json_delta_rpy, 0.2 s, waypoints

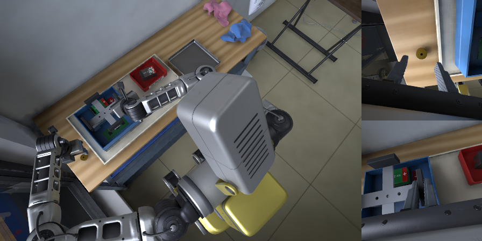R 544 114 931, 72 6 -69, 8 -100 0, 11. L 461 385 878, 0 -1 -100, -32 -95 1, 55. Base. Camera 112 178 1746, 22 -25 -94, -63 -78 6

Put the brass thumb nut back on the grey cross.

{"right": {"rotation": {"roll": 0.2, "pitch": 0.0, "yaw": 0.0}, "grip": 0.00}, "left": {"position": {"x": 0.2, "y": 0.9, "z": -24.0}, "rotation": {"roll": 0.5, "pitch": -0.1, "yaw": 0.5}, "grip": 0.44}, "base": {"forward": -0.1, "left": 0.0, "turn_left": 0.0}}
